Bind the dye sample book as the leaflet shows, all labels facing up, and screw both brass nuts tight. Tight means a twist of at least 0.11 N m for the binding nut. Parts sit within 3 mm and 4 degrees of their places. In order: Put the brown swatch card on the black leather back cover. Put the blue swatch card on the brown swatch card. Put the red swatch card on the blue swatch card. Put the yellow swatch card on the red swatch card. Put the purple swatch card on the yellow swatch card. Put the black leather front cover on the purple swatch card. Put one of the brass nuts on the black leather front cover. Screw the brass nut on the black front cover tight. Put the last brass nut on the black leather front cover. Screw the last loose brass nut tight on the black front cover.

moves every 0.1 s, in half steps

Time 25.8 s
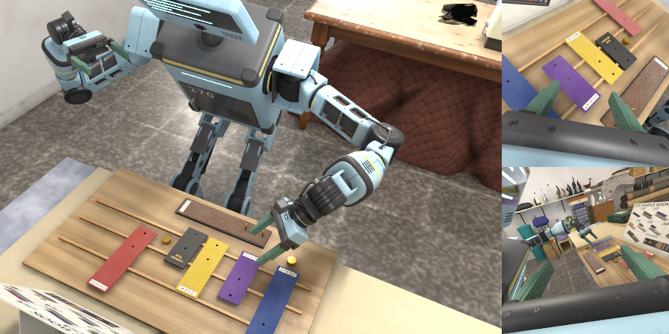C541 R418657528573507432432503427110e366723597 L522716422434573485478500598080e606683491

L507498430500460500500
L505500432500462500500
L507498432498462502500
L507498432498462502500
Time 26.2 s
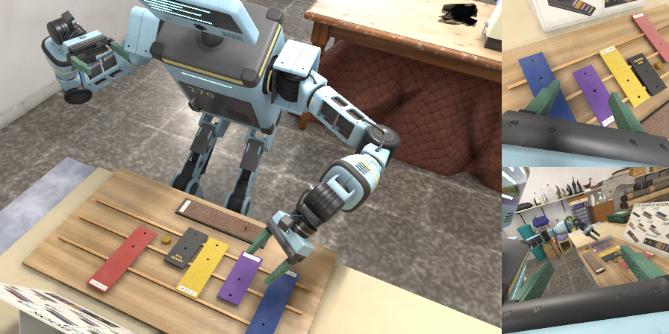C541 R418657528573507432432503427110e366723597 L524715407440573467451500587080e602682488

L507498432498460500500
L505498434498462500500
L507500434498462500500
L509502436500462500500
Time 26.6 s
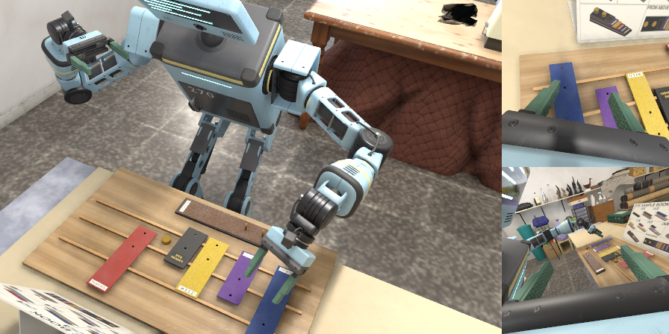C541 R418657528573507432432503427110e366723597 L525715393452573451429500570080e596682483

L506502442500466500500
L506506448498470500500
L506512456498472500500
L506516464498476500500e474496486
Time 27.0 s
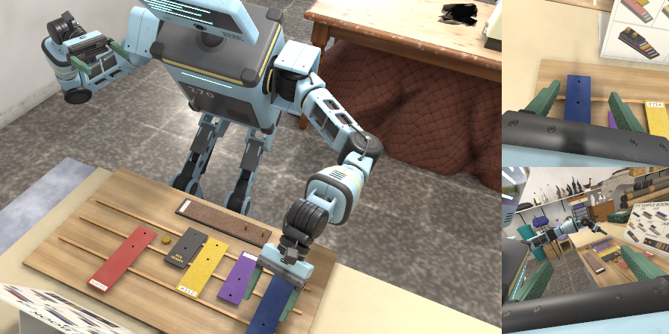C541 R418657528573507432432503427110e366723597 L526716383463572442416500554080e588682479

L504518474500480500500
L502518484500484500500
L502522492
L502522496500496500500
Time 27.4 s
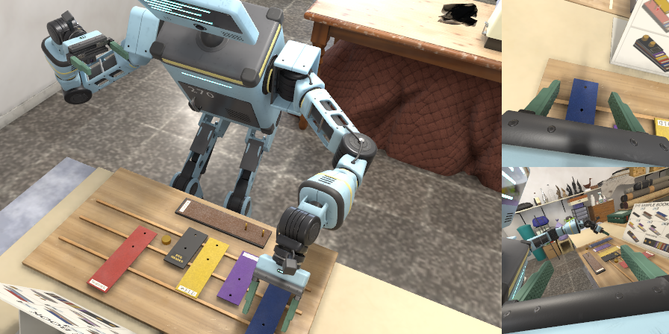C541 R418657528573507432432503427110e366723597 L527721378471572437409500542080e585683477

hold
L500504500
hold
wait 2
L496510500500500500494
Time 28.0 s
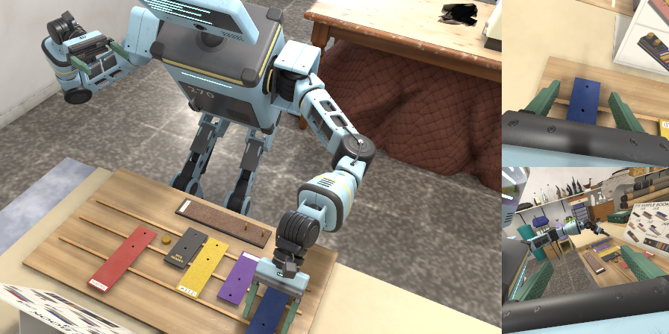C541 R418657528573507432432503427110e366723597 L527722377472572437409500541080e585683477

L492522498
L490530496
L492530496
L494526498
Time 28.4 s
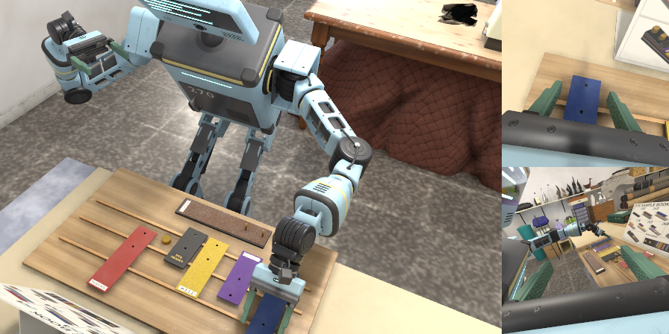C541 R418657528573507432432503427110e366723597 L526728377472572437409500541074e583685477

L498522500
L498520500
L500516500
L500512500
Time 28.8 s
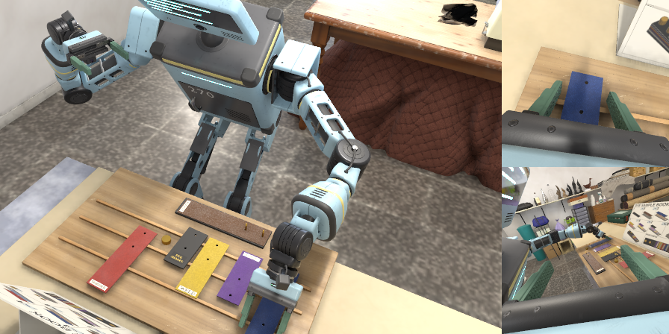C541 R418657528573507432432503427110e366723597 L525732377472572437409500541074e582687477

L500508500
L500504500
hold
L500500500500500500460
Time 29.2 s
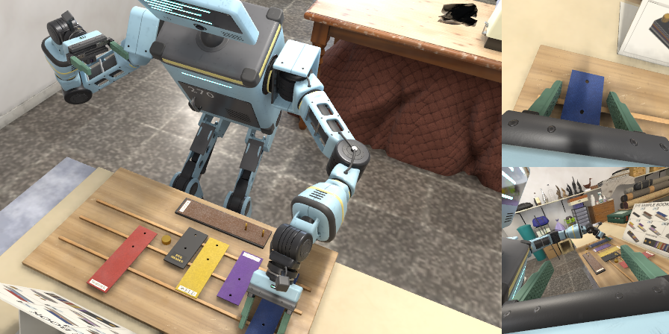C541 R418657528573507432432503427110e366723597 L525733377472572437409500541074e582688477

L500500500500500500460
L500500500500500500460
L500500500500500500490
L500500500500500500490
L500500500500500500490
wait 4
L500490500
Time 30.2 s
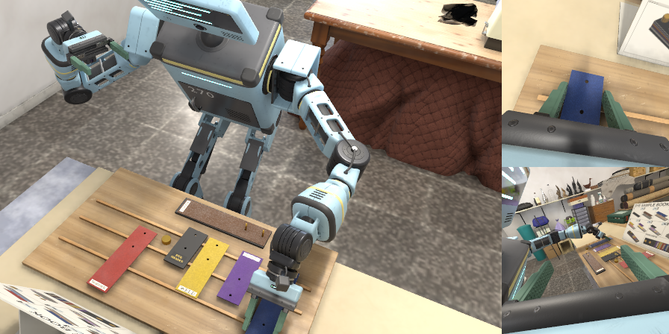C541 R418657528573507432432503427110e366723597 L525733377472572437409500541057e582688477

L500478500
L502466500500492500500
L502464502500486500500
L498462506500478498500
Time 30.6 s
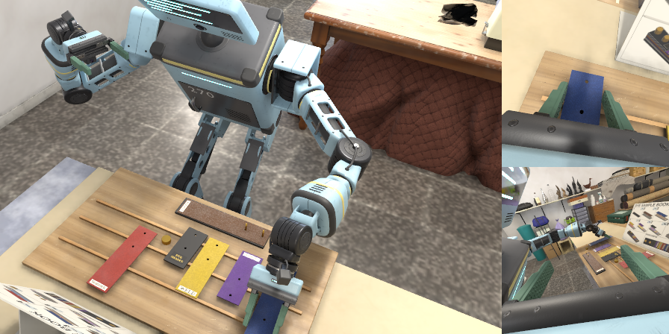C541 R418657528573507432432503427110e366723597 L525728377474572436407500537057e583685476

L496462514500472498500
L490466528500466500500
L488476542500464500500
L484488550500462500500
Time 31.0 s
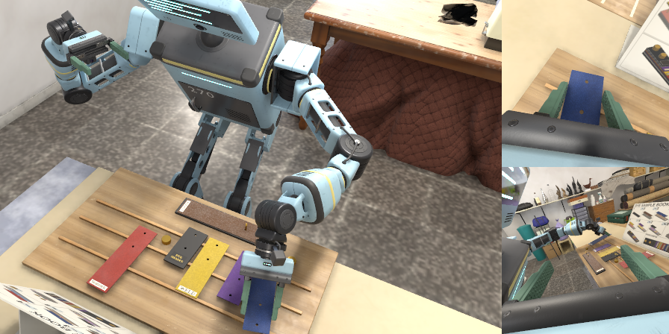C541 R418657528573507432432503427110e366723597 L524720382491572431401501513057e582683476

L482498552502462500500e486492494
L480504552502462500500
L480504552502462500500
L480506554502462500500
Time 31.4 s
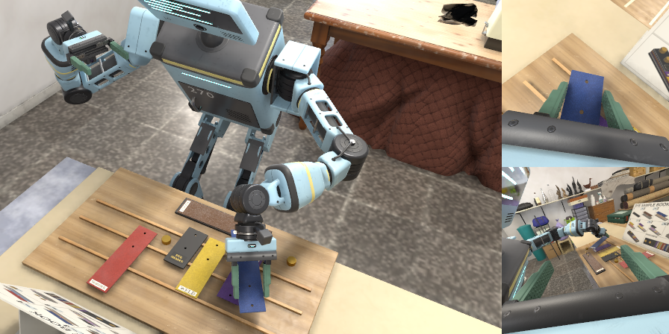C541 R418657528573507432432503427110e366723597 L520720394511572431401500485057e578682474

L482506556500462500500
L480506556500462500500
L480506556502462500500
L480504556502462500500
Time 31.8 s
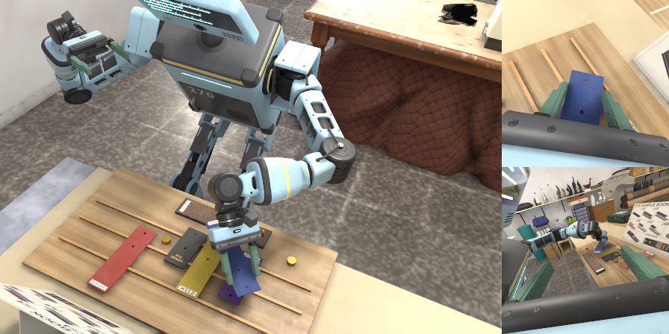C541 R418657528573507432432503427110e366723597 L516721406529572437409500458057e570683472

L480504556502462500500e452492490
L480504556502462500500e450476490
L480502556502462500500e450472492
L480504556502464500500e452478494
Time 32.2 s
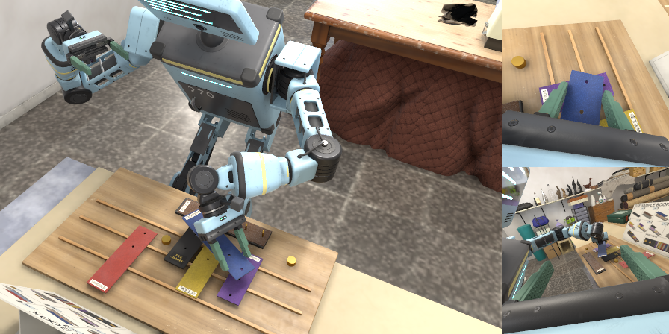C541 R418657528573507432432503427110e366723597 L511721418545572447425500434057e560680470

L482504554500464500500e454482496
L482504552500466500500e458476498
L482502546502470500500e460462500
L486502540502474500500e462464500
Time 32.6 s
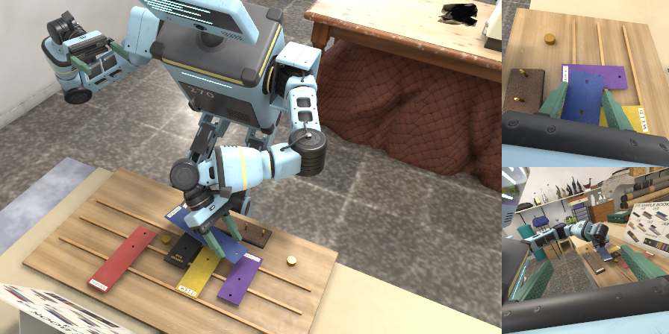C541 R418657528573507432432503427110e366723597 L508722429557572460443500418057e551674470

L488500536500476500500e468468502
L490502530502480500500e472478502
L490500524502484500500e480478504
L494502518500488500500e484488502
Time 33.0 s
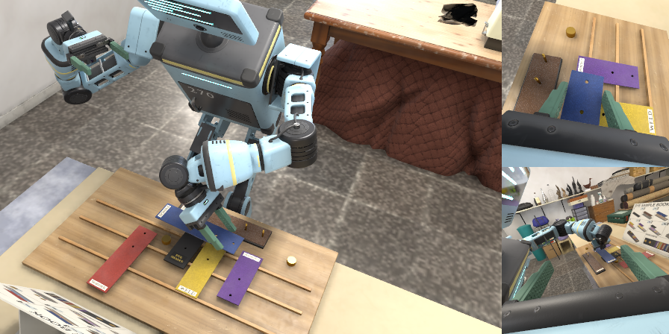C541 R418657528573507432432503427110e366723597 L505722435563572469456500410057e545669470

L494500512500492500500e488492502
L498502508e496494502
Le498498500
L500500500500500502500
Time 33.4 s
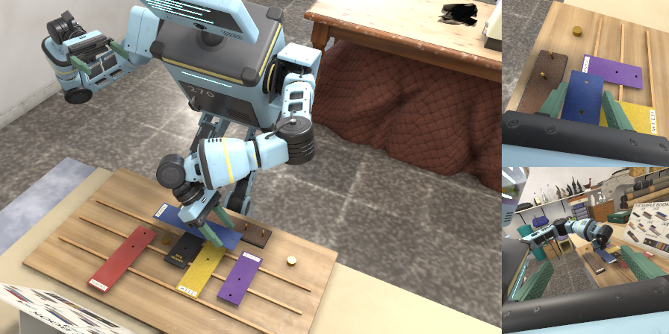C541 R418657528573507432432503427110e367723597 L505722437564572472459500409057e543667470

hold
L500498500
L510500506
L520498512e520484500
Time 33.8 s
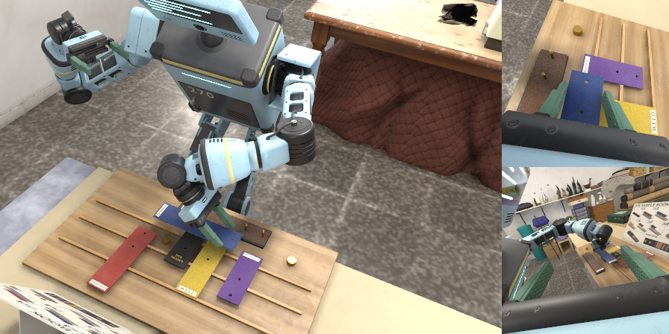C541 R418657528573507432432503427110e366723597 L505722437563572471459500409057e544668470

L534496520e532470502
L542496526e538468502
L550496530e542462506
L554498534e544454510
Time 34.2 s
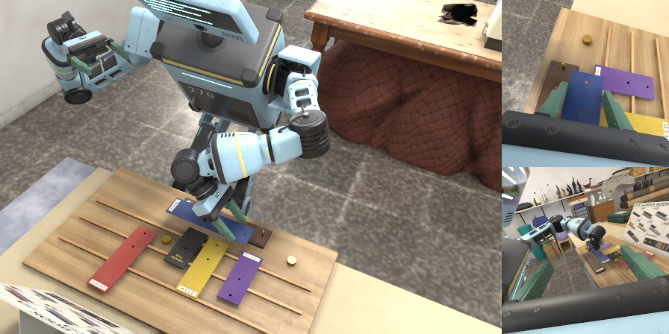C541 R418657528573507432432503427110e366723597 L514722443563572471459500409057e552661471

L548496530500498500500e538452512
L542502528e530468510
L532504520e526484506
L524512516e520500502
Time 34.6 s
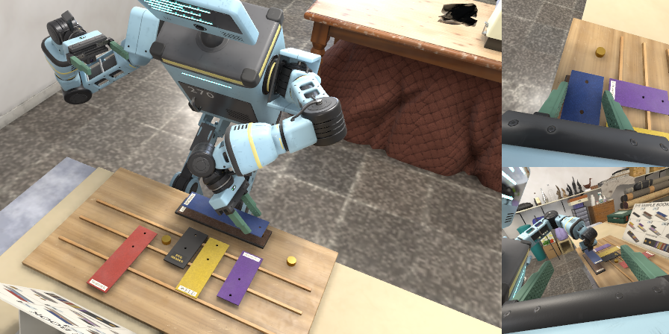C541 R418657528573507432432503427110e366723597 L522721448563572471459499409057e559653473

L514512508e512504500
L506510502e506502500
hold
L500504500
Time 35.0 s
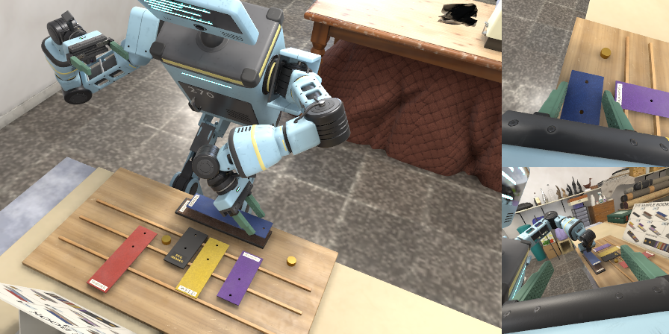C541 R418657528573507432432503427110e366723597 L525724449564572472460500409057e561654473

hold
hold
hold
L500504500
L500506500
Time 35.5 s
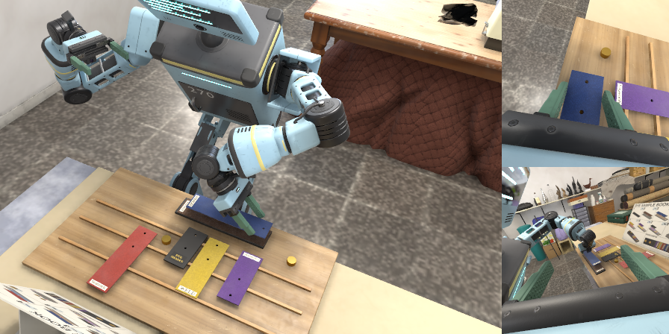C541 R418657528573507432432503427110e366723597 L525724449564572472459500409057e561654473

L500508500
L500514500
L500520502
L500522502
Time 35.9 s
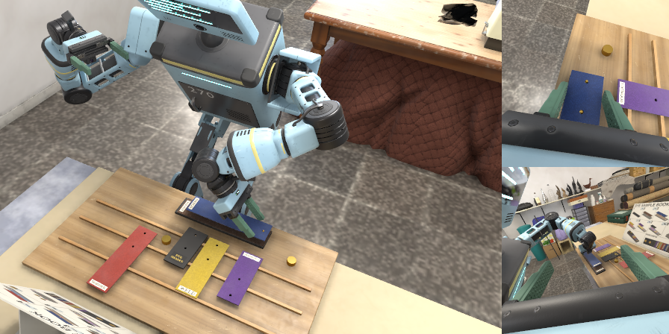C541 R418657528573507432432503427110e366723597 L525727450564572472460500409057e560656472

L500522500
L498516498
L498510500
hold
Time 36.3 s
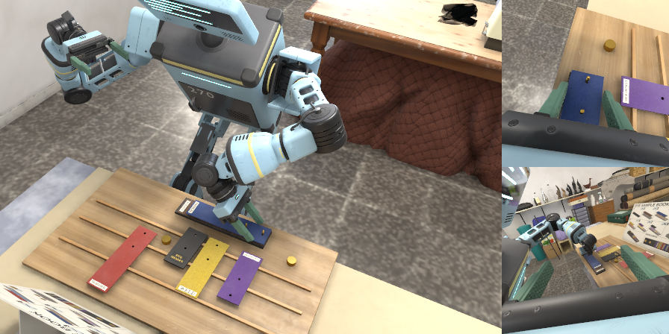C541 R418657528573507432432503427110e366723597 L525731449564572471460500409057e559658472

hold
hold
L500498500
L500498500500500500519
L500498500
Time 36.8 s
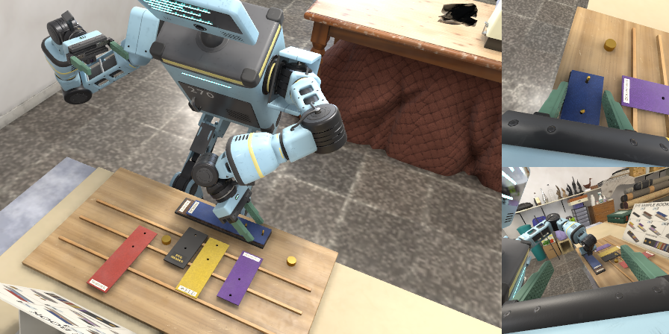C541 R418657528573507432432503427110e366723597 L525731450564572471459500409059e559658472

hold
hold
L500498500
L500488500
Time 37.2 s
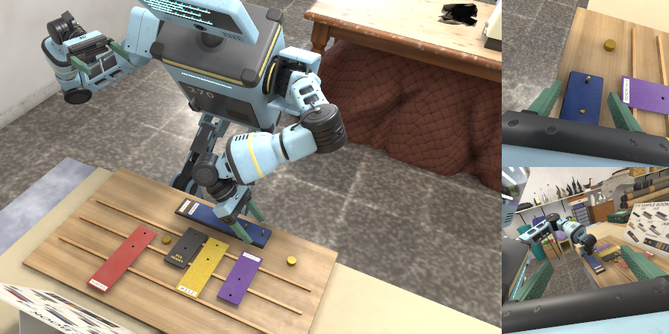C541 R418657528573507432432503427110e366723597 L525731450564572471459500409076e560658472

L500474500
L496462498500504500500
L490456498500510500500
L480456496500518500500
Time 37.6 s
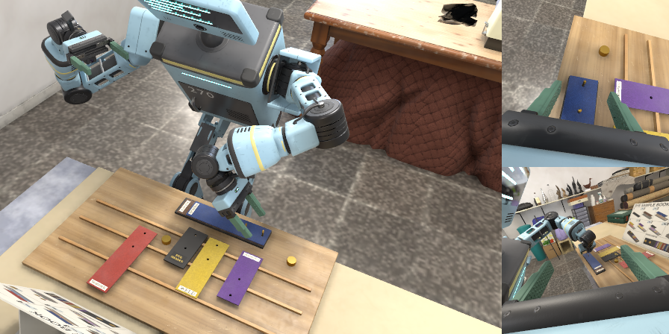C541 R418657528573507432432503427110e366723597 L524723449563572469456500410076e561654473

L470460492500526502500
L456468490502534502500e486470508
L446476490502536500504e474474506
L440486490500536500500e472486502
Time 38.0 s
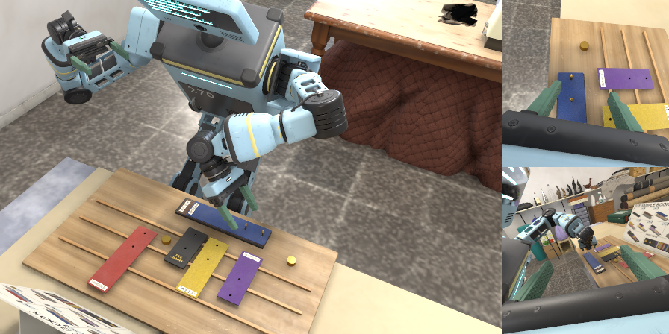C541 R418657528573507432432503427110e366723597 L517717448555573458440500420076e558649474

L438494488500536502500
L436498489500538502500
L436500489500538500500
L436500489500538500500
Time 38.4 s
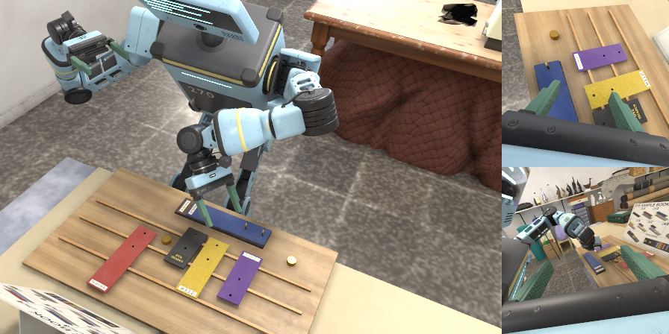C541 R418657528573507432432503427110e366723597 L502715445539573444418500443080e552648474

L436500489500536502500
L436498491502536502500
L436498491502536500500
L436500491500538500500e480498502
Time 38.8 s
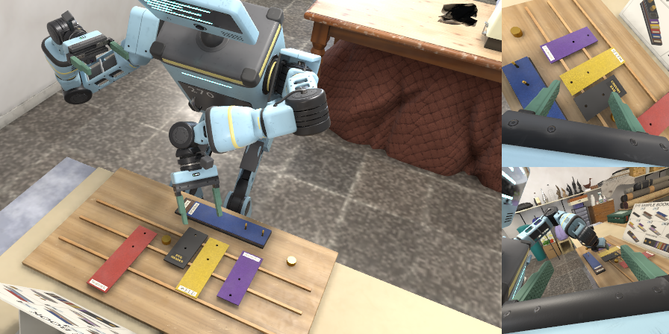C541 R418657528573507432432503427110e366723597 L488715443523574437406500466080e548648474

L434500491500538502500e482498502
L436498493500538502500e484498502
L436498493500538500500
L436500493502536500500
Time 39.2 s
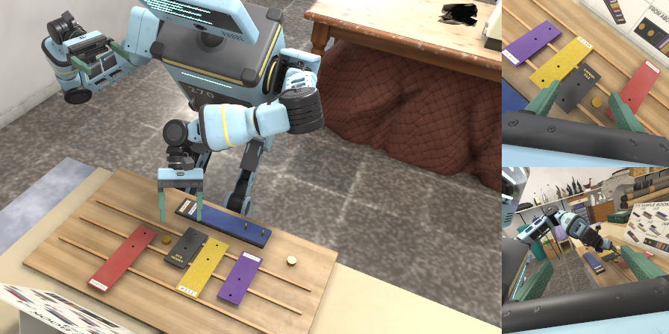C541 R418657528573507432432503427110e366723597 L474715442504574433400500494080e544648475

L434500493502536500500
L436498493500536502500
L440500496500536502500
L444504496500532500500e486506500
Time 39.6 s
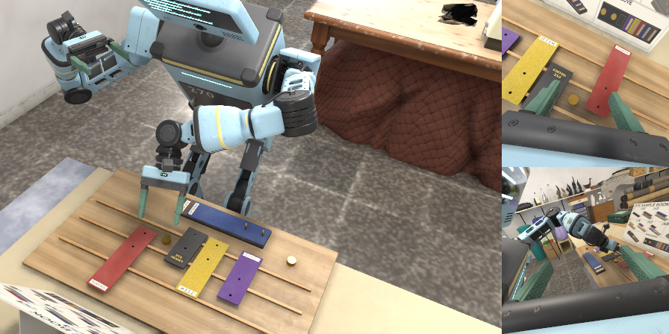C541 R418657528573507432432503427110e366723597 L460715440487575435402500520080e541650474

L450508496500530500500e486506500
L458510498500526500500
L468514498502522500500
L476518500502518500500
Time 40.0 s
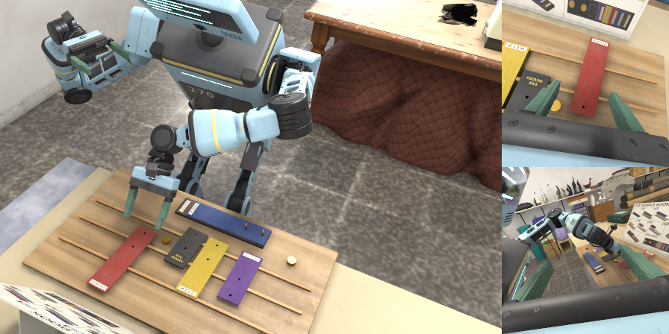C541 R418657528573507432432503427110e366723597 L451717440475575439408501539080e538652474

L484520500500514502500
L492520500500508502500
L498520500
L500512500
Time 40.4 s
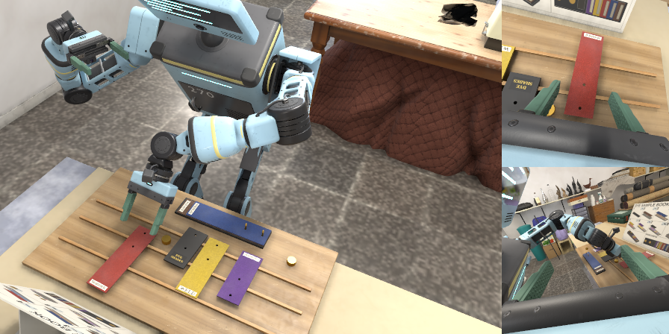C541 R418657528573507432432503427110e366723597 L449721440470575441411500545080e538655473

hold
hold
L498510498500500500494
L496522494
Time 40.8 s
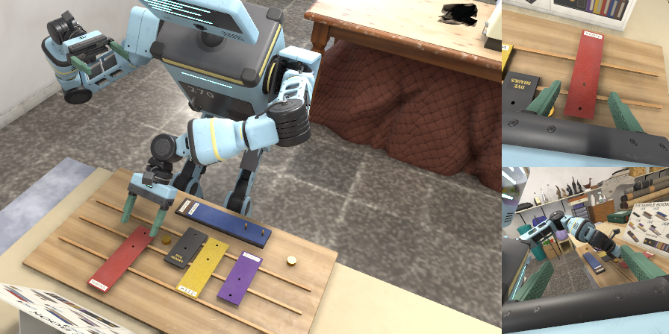C541 R418657528573507432432503427110e366723597 L449723439470575441411500545077e538656473

L496530492
L496530492e488510500
L498528496e488510500
L498522498
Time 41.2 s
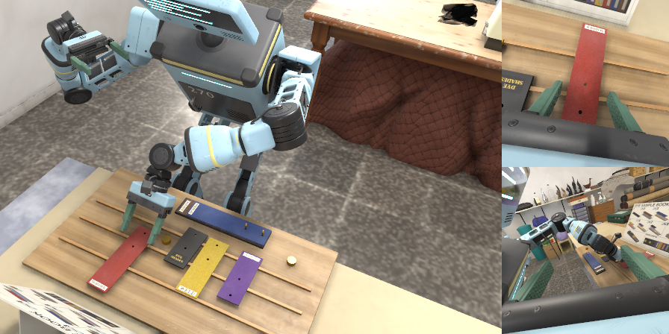C541 R418657528573507432432503427110e366723597 L448730438470575441411500545074e536659473

L500520500
L500514500500498500500
L502512500
L500508500
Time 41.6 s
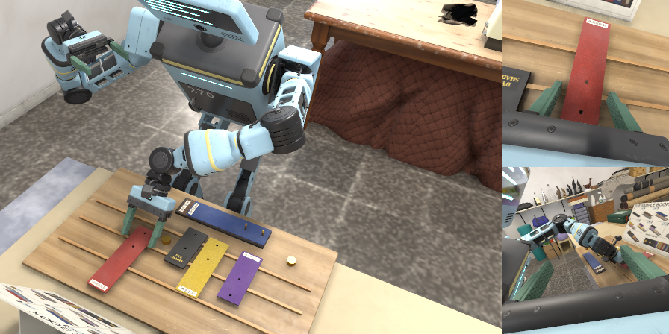C541 R418657528573507432432503427110e366723597 L448733438471575441410500544074e535661472

L500504498
hold
L500504500500500500460
L500504500500500500460
L500504500500502500460
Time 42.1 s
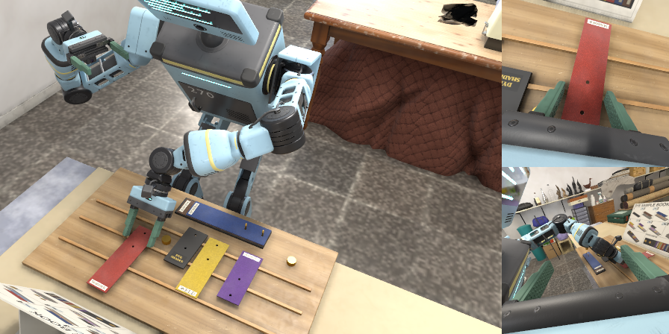C541 R418657528573507432432503427110e366723597 L448733438471575440410501544058e535661472

L498504502502502500460
L498504500502500500490
L498504500500500500490
L498504500500500500490
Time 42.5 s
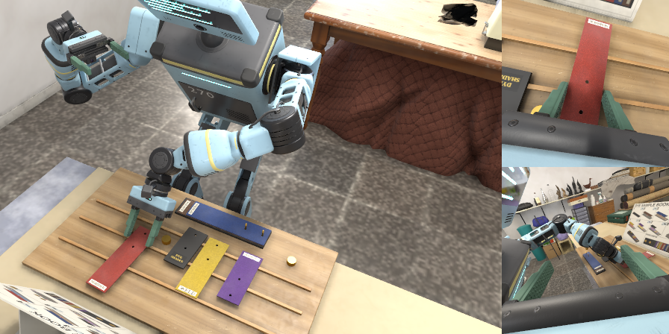C541 R418657528573507432432503427110e366723597 L448733438471575440410501544057e535661472

hold
hold
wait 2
L498492500
L498480502502502500500
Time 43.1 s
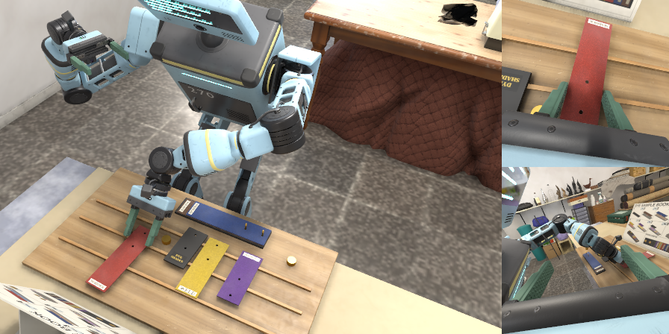C541 R418657528573507432432503427110e366723597 L448732438471575441410501544057e535661472

L500466502500508500500
L502458502500514500500
L512454502500522502500e544470500
L524454504500530502500e558470500
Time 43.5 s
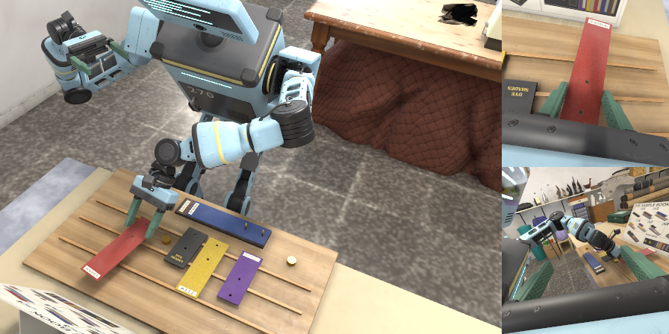C541 R418657528573507432432503427110e366723597 L449723438463575445417500555057e540656473

L544466508500534500500e580476501
L560482510500536500500e594486503
L566492511500538500500
L568500513500538500500
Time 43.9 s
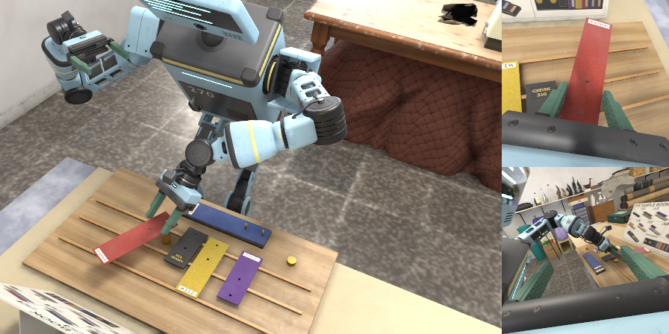C541 R418657528573507432432503427110e366723597 L462719441450575457435500576057e559653473

L568498513500538500500
L568500513500538500500
L570500511500538500500e592524523
L570500511500538500500
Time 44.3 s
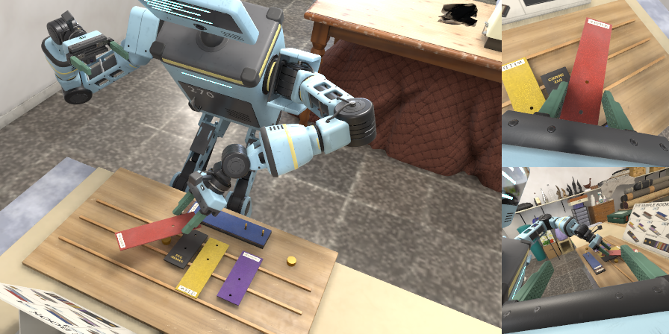C541 R418657528573507432432503427110e366723597 L477719443440575473458500591057e579655477

L570502513500538500500
L570500513498538500500
L570500513498538500500
L570500513500538500500
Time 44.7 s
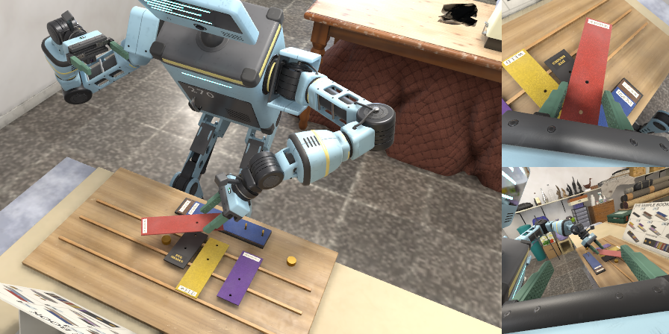C541 R418657528573507432432503427110e366723597 L492719446435575490485501599057e595663483

L572500513500540500500
L572500513500540500500
L570500513498538500500
L566502513498536500500
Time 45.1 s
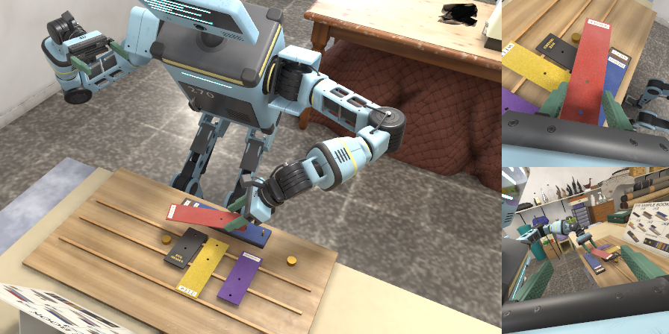C541 R418657528573507432432503427110e366723597 L505719449434575506510501599057e605669489

L560502512500532500500
L554502510500528500500
L546506508500524498500
L538510506500522498500e506496504
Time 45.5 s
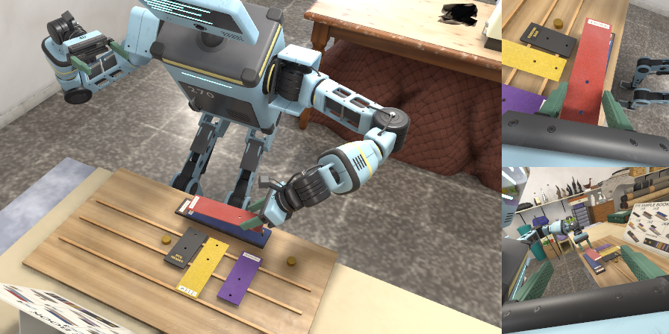C541 R418657528573507432432503427110e366723597 L518720451437575521533501594057e608671493

L530516504500516500500
L520520502500510500500
L510522502
L504518500
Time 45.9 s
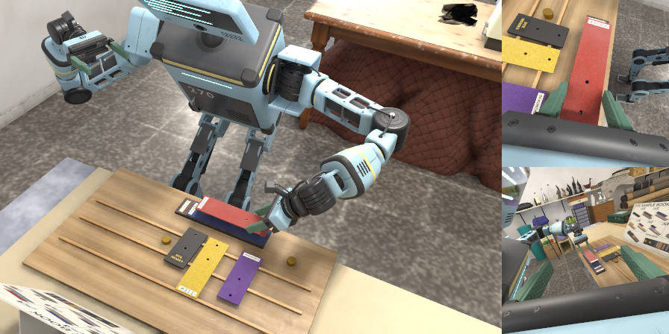C541 R418657528573507432432503427110e366723597 L522724452439575526539500592057e609672493

hold
L500502500
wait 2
L500500498
L500502496500502500500
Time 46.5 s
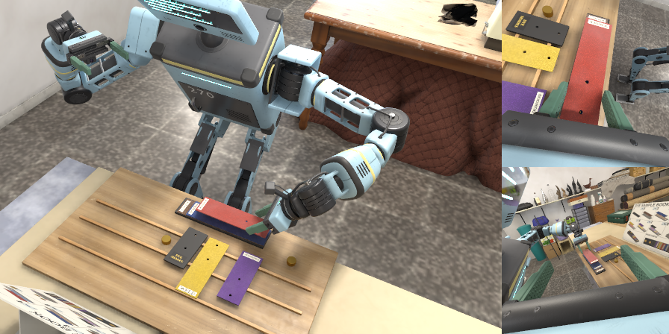C541 R418657528573507432432503427110e366723597 L522725452439575525539501592057e609672493

hold
L500504498
L500506500
L500508500
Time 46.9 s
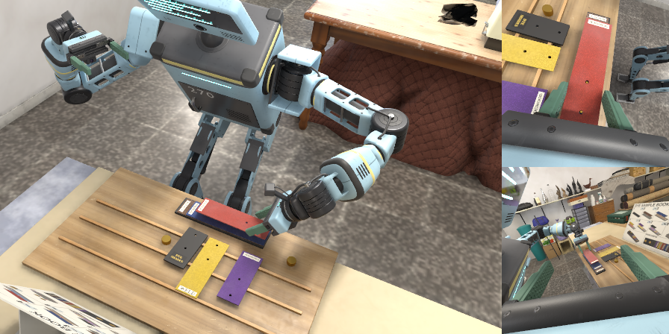C541 R418657528573507432432503427110e366723597 L522725451439575526540500592057e608672492

L500512500
L500516500
L500520500
L500518500
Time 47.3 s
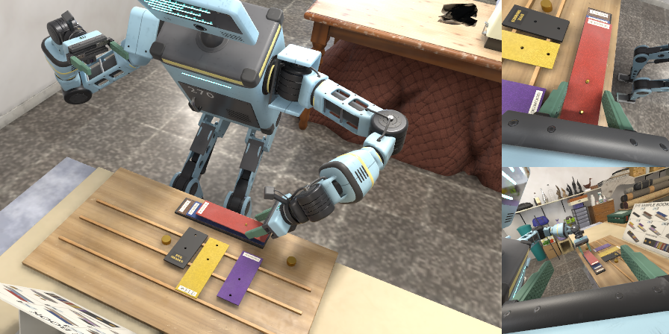C541 R418657528573507432432503427110e366723597 L522729451439575526540501592057e608673492

L500514500
L500508500
hold
hold
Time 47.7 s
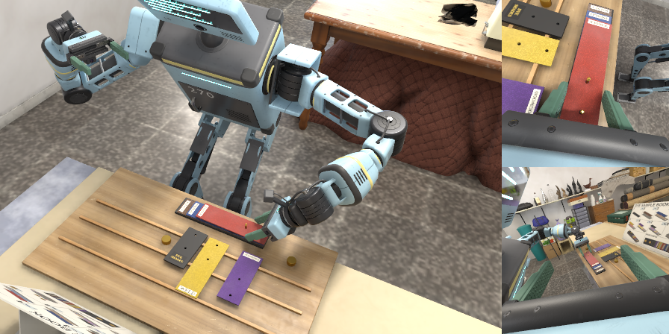C541 R418657528573507432432503427110e366723597 L522731451439575526540500592057e608674492

hold
hold
L500498500500500500519
hold
hold
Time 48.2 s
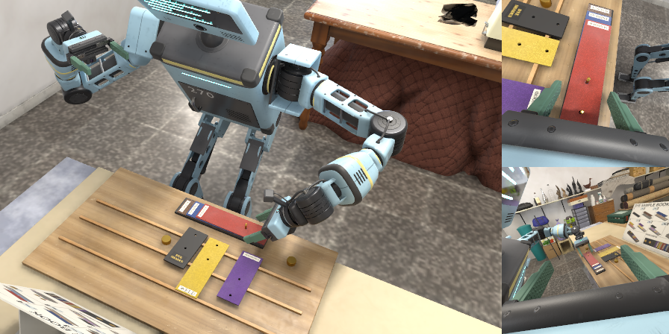C541 R418657528573507432432503427110e366723597 L522730451439575526540500592076e608674492

hold
L500498500
L500486500
L500474500500498500500
L498464496500494500500
